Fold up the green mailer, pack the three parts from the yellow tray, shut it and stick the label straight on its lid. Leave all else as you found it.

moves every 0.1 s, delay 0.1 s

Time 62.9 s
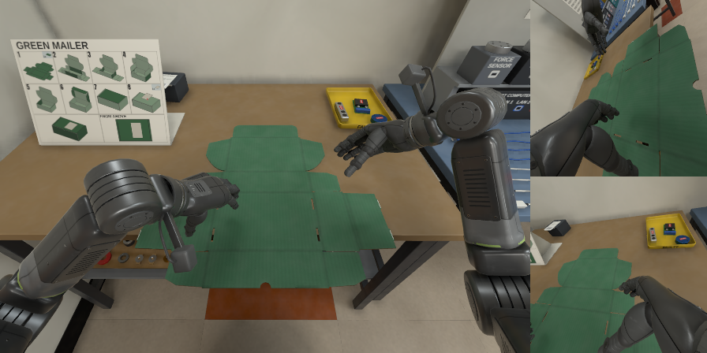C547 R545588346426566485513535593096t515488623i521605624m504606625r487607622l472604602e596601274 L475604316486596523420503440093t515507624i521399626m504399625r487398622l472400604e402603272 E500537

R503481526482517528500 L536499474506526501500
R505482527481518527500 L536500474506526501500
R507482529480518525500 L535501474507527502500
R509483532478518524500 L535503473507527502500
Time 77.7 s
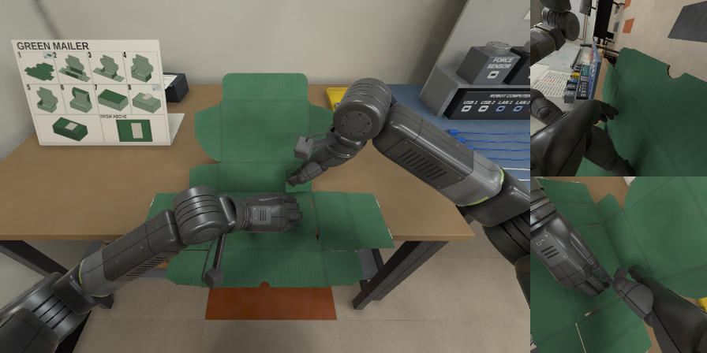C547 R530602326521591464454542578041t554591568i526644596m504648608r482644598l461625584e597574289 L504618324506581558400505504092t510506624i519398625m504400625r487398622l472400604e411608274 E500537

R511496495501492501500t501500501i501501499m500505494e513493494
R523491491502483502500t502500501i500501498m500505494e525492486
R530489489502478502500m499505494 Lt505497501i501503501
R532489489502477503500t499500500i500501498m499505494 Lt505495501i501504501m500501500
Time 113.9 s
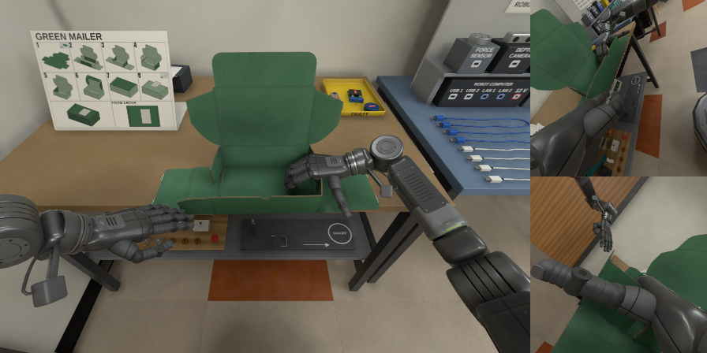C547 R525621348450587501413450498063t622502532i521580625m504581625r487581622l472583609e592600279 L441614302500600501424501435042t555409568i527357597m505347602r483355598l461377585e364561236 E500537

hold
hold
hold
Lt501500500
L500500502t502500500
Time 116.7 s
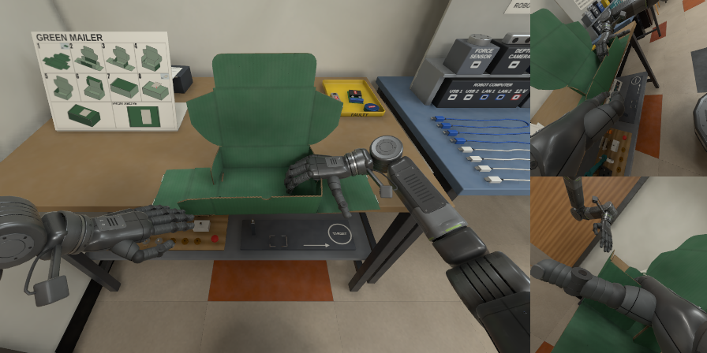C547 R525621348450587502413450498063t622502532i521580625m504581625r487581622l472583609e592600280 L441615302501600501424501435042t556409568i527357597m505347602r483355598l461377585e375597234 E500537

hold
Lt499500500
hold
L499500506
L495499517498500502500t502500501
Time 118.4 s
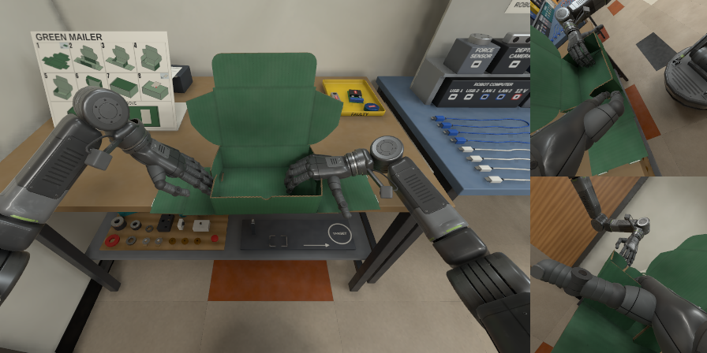C547 R525621348450586502414450498063t622502532i521580625m504581625r487581622l472583609e592600279 L443608337472596496405472485042t555409568i527357597m503346602r481354597l461377585e397585282 E500537

L532494511500510510500t501500500m502495493e534491525
L534493497500506511500t502500500i500498497r497501500l499499500
L528494489500502510500i500497496m501497496r497502501l498500500
L515496491t499500500i500496495m501499499r499500500l497500500
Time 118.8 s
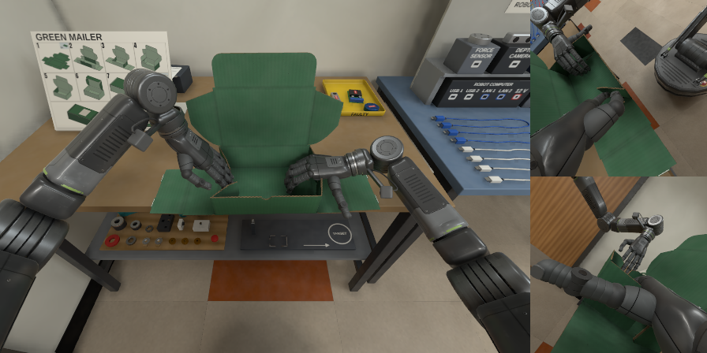C547 R525621348450586502414450498063t622502532i521580625m504581625r487581622l472583609e592600279 L454605344459591501409459501043t555409568i527358598m503345600r483355597l461378585e410580293 E500537

L495497500500499498500i501497495r501500500
L471496508500497490500i501499498m500501501r501499500l500499499
L454495506500494486500i502501501
L448493492501489487500t501500500i502503504m500502502l502499499
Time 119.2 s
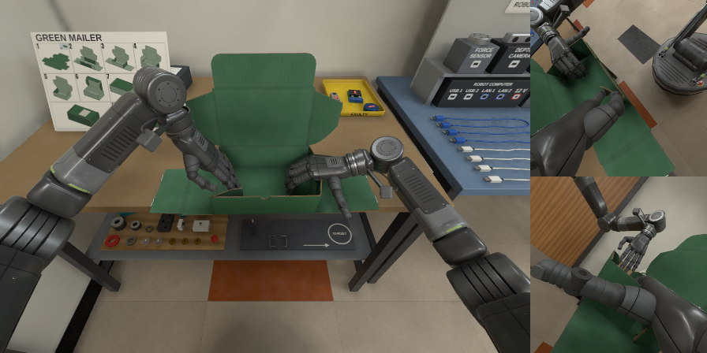C547 R524621348449586502414449498064t622502532i521580625m504581625r487581622l472583609e591600279 L455603342458591500409458501045t554409568i526354593m505344599r482355597l459377585e408579292 E500537

L451494477501486490500t502500500i500502503m500502502l502500500
L455498468501484491500
L459504464501482492500t499500500
L464511460502481493500t499500500
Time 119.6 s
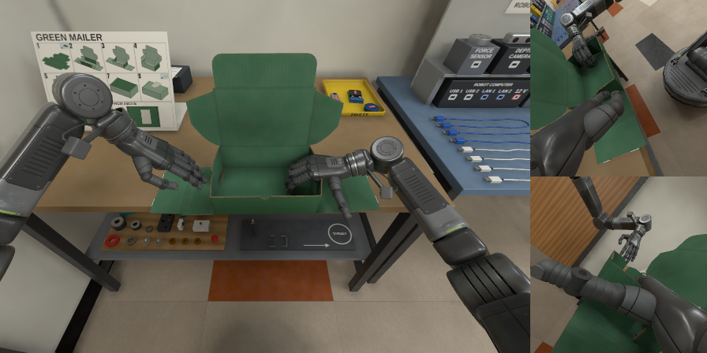C547 R525621348449586502414449498064t622502532i521580625m504581625r487581622l472583609e592600279 L438602337472596497405472486042t556409568i528357596m504346601r482355598l461377585e391583278 E500537

L470515459502482493500
L475518461503483492500
L481518466504484492500t501500500
L493518476506486491500t502500500e474474441
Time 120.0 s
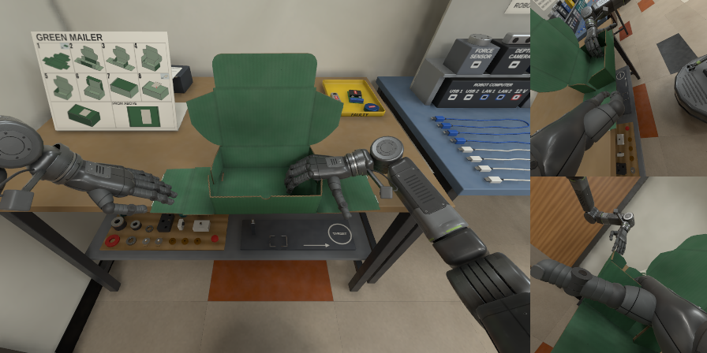C547 R525621348449586502414449498064t622502532i521580625m504581625r487581622l472583609e592600279 L423607319486599495410485458042t555409568i527357597m504346602r482355598l461377585e374583252 E500537

L504517486508488490500
L509517491509490490500t499500500
L511515494509492491500
L511514495508493491500e496489478
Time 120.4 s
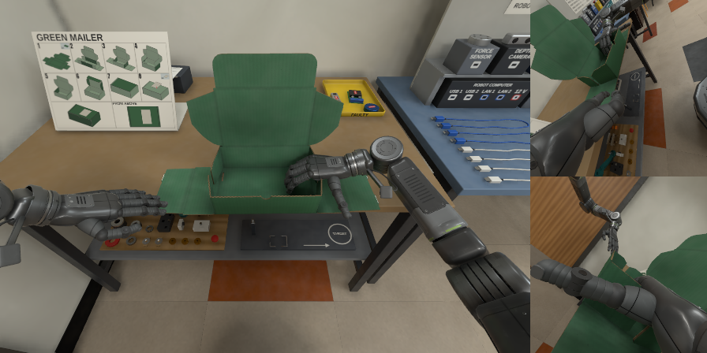C547 R525621348449586502414449498064t622502532i521580625m504581625r487581622l472583609e592600279 L423614312500600504418502442042t556409568i527357597m504346602r482355598l461377585e365572232 E500537

L511513495508493491500e503514478
L511517493509491490500t501500500e510538468
L513522491512488488500t502500500
L515525490513487486500
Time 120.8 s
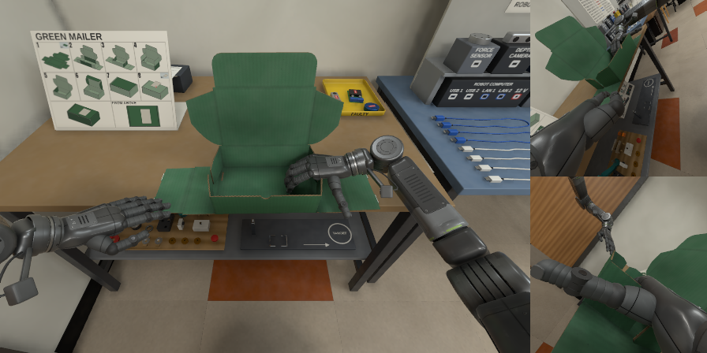C547 R525621348449586502414450498064t622502532i521580625m504581625r487581622l472583609e592600279 L428620310512598517427520435042t555409568i527357597m504346602r482355598l461377585e365575221 E500537

L517525490514487485500t499500500
L517525490514487486500
L518525490514487486500
L513518493510490490500
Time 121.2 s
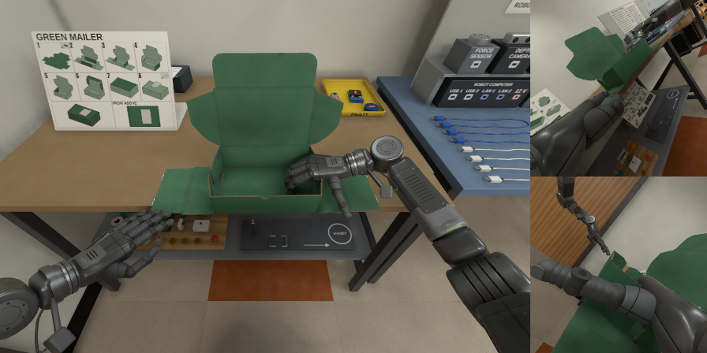C547 R525621348449586502414449498064t622502532i521580625m504581625r487581622l472583609e592600279 L435630307526588539446547430042t555409568i527357597m504346602r482355598l461377585e378596201 E500537

L506509497t501500500
L502502501501499499500t502500500
hold
Lt499500500
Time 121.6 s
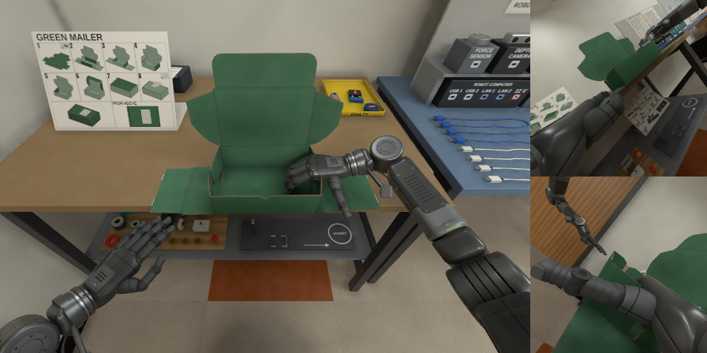C547 R525621348449586501414449498064t622502532i521580625m504581625r487581622l472583609e592600280 L438634305530582549458558430042t555409568i527357597m504346602r482355598l461377585e384601194 E500537

hold
L500505502
L500517505
L500527510t501500500
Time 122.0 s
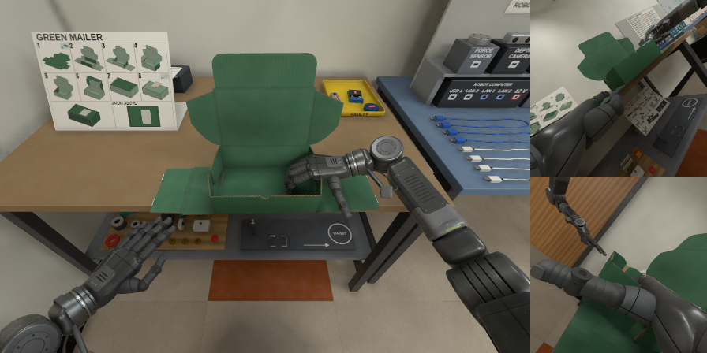C547 R525621348449586501414449498064t622502532i521580625m504581625r487581622l472583609e592600280 L438635305530582549458558430042t555409568i527357597m504346602r482355598l461377585e384601194 E500537

L499527517t502500500
L499520522e502513522
L499510524t499501500e507517519
L500497520499501500500
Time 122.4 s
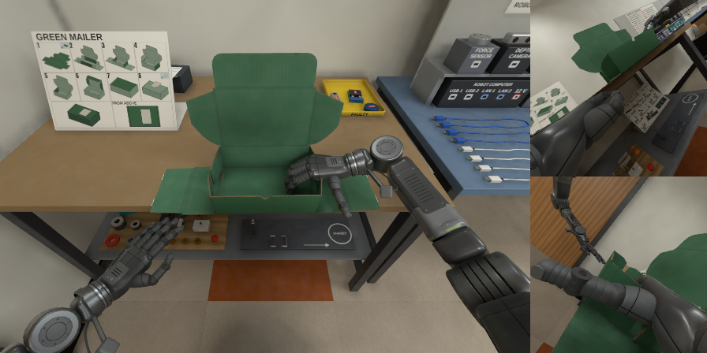C547 R525621348449586501414449498064t622502532i521580625m504581625r487581622l472583609e592600279 L438645311530582549458558430042t556409568i527357597m504346602r482355598l461377585e382603202 E500537

L500478512498501501500
L499465505496501503500
L500459503496503504500t501500500
L502458506495506504500t502499500e489492517
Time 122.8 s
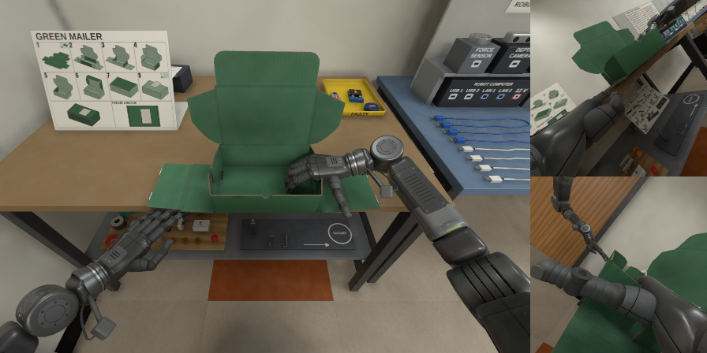C547 R525621348449586502414449498064t622502532i521580625m504581625r487581622l472583609e592600279 L437636316529584546455554429043t555409568i527357597m505347602r482355598l461377585e383605206 E500537

L505458508494508504500e483485527
Rm500499501 L505458511494510504500t499500500m500498498e478477536
Rm501497501 L504461514493515506500i500497498m500499499e476469546
Ri500499500m501496502 L503464517492518507500i499495495
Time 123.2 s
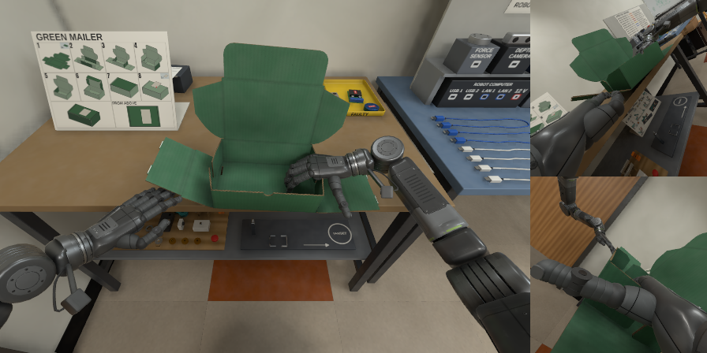C547 R525620348449586502414449498065t622502532i521581625m504582625r487581622l472583609e592600279 L438621318529588537445547431041t556409568i527359600m504346602r482355598l461377585e377600216 E500537

Ri500498500m501495502 L502464518492519508500i499494493m500501501
Ri500499500m501494502 L504467518493519507500t501500500i500493491
Rm501494500 L509471520494519508500t502499500i502496494
Rm501496498 L515475522495519508500i504496494
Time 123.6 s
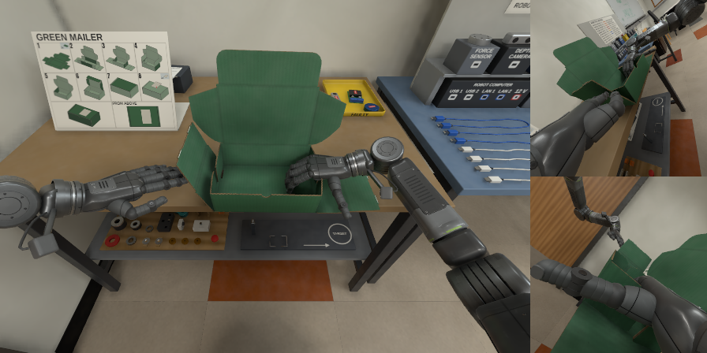C547 R525621348448586502414449498063t622502532i521580625m504580627r487581622l472583609e592600279 L439608324526595520424532443043t555409568i525355596m504347602r482355598l461377585e372590238 E500537

Rm500500497 L519477525495519509500t499500500i505496494
Rm499504497 L522480527495520510500i505500498
Rm498507497 L525486530496520511500i502502502
Rm499503500 L526494532497519512500i499505507
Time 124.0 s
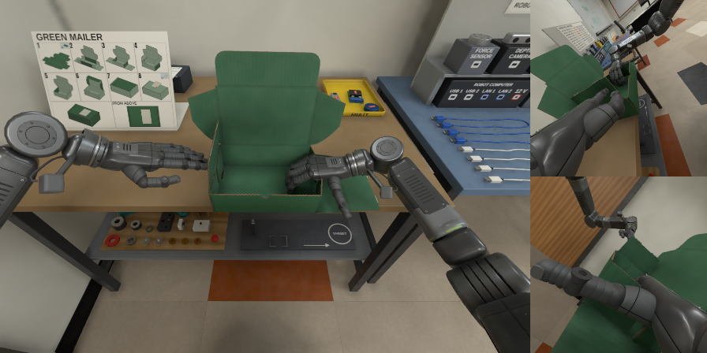C547 R525621348449586502414449498063t622502532i521580625m504579624r487581622l472583609e592600279 L447599334515599505407516468044t555409568i531352590m504347602r482355598l461377585e382589263 E500537

Rm500500501 L528504531498518512500t501500500i496505506
Rm501498502 L527510528499515510500t502500500i497503504m499497497
L518509518500509507500i498501501m499497496
L508505508t499500500
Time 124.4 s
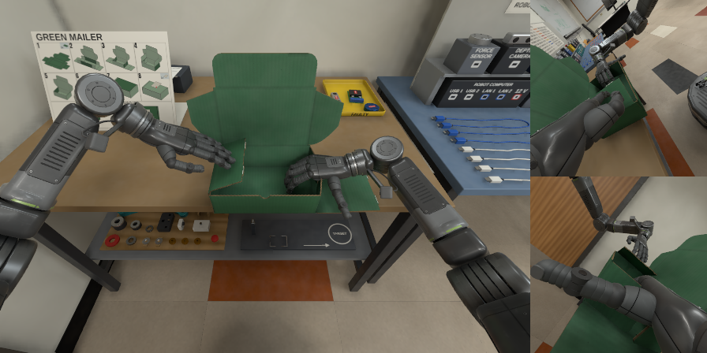C547 R525621348449586502414450498063t622502532i521580625m504581625r487581622l472583609e592600279 L456600346502600500400502491043t556409568i527357597m505345601r482355598l461377585e398584284 E500537

Lm499500500
L500501500500500500500m498502503
Lm498505506
Lt501500500m498507508
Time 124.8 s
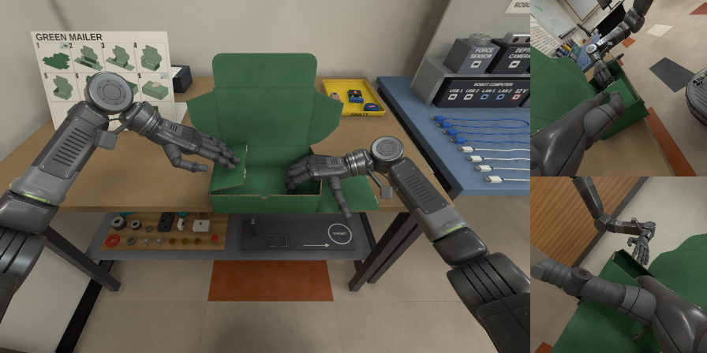C547 R525621348449586502414450498063t622502532i521580625m504580625r487581622l472583609e592600279 L457601347501600500400501493043t554409568i527357597m504344600r482355598l461377585e401583286 E500537

L503501502t513512512i495535525m500553525r505544524l509517516
L507502504500500501500t514531529i494556529m500559524r505549524l511527521
L510503505500501501500t498550544i495552523m501551516r504543517l509525519
L510505505499502502500t464560545i498531507r501518502
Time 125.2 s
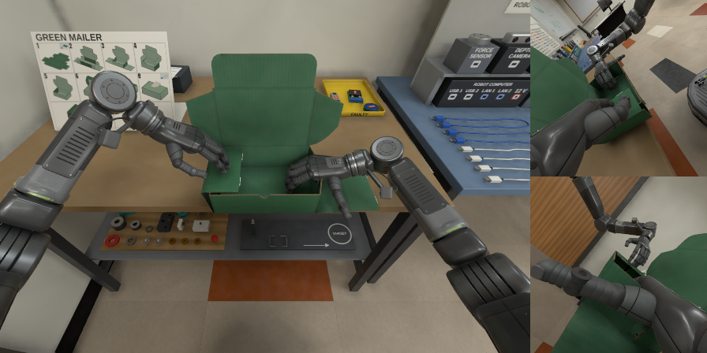C547 R525621348449586502414449498063t622502532i521580625m504580625r487581622l472583609e592600279 L460600348502600501400502493021t568427587i522395622m504385622r487396621l471396602e402583287 E500537

L508509505t447551530i499519502m500516502r501511500l501505503
L508511506499501503500i499516501m500514501r500512500l501506503
L508512507i498508501m500513501r500512500l501508502
L509512507500501503500t494507499i498507500m500512500r500505500
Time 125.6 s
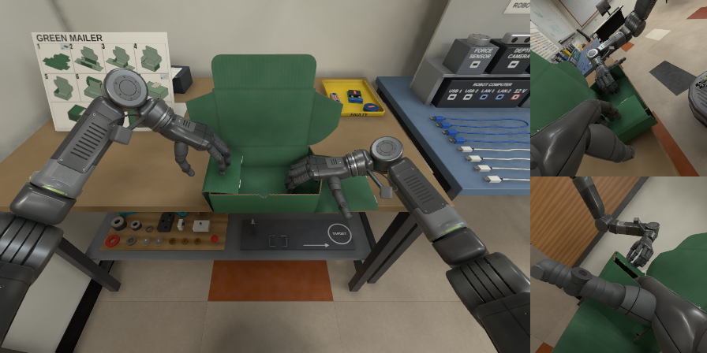C547 R525621348449586502414449498063t622502532i521580625m504580625r487581622l472583609e591600280 L464600349503600500400503496060t521482625i523411625m504404625r488411621l472406607e406583290 E500537

L510512508500501503500t499503499i497506500m500511500r500504500l501504501
L511511507500501503500t499504499i499505500m499505500l500500499
L510511507t499499500m499504501l500498499
L509513507501500503500t500496500i500502500m499499501l499500498
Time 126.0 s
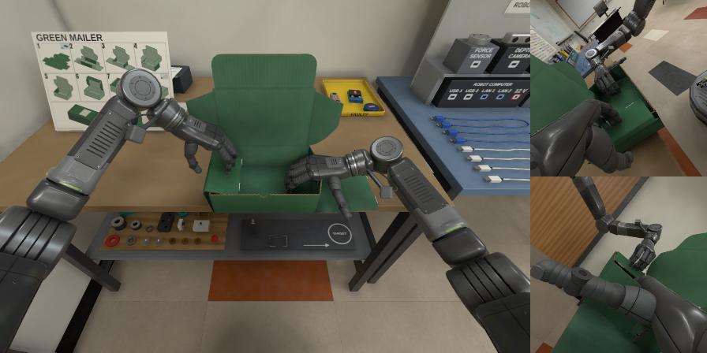C547 R525621348449586502414449498063t622502532i521580625m504580625r487581622l472583609e591600279 L469602351502600501400502499055t515489624i521419625m505418624r487419622l473417611e410583292 E500537

L508515507502500503500t501489500i499505500m500501501
L508516507502501502500t501483498i499509499m500503500
L507516507502501502500t500502500i499500500m500502501
L507514506502500501500t499507500
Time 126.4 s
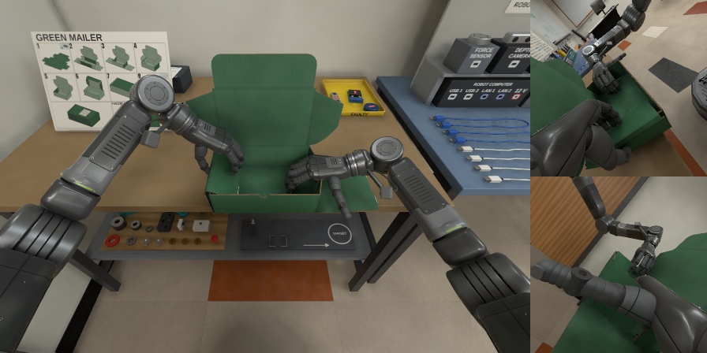C547 R525621348449586502414449498063t622502532i521580625m504580625r487581622l472583609e592600279 L473606353501600503400501500042t516479624i521423625m504420625r487419622l472417609e413584293 E500537

L507512504502500501500t499510501i500495501
L504513502t499506500
L502511501501500500500t500501500
L500506500t500498500i501500500
